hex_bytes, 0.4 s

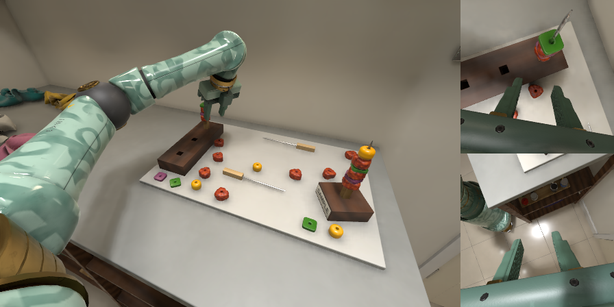R 517 156 46, -36 91 23, 55 0 84, 44. L -51 273 578, -23 91 35, 83 -1 56, 44. Base. Head 38 37. Camera 405, 0 60 80, 100 0 0

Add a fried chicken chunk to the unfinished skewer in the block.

8008008008008008009A973883C92797F8014AC98C800800800800800
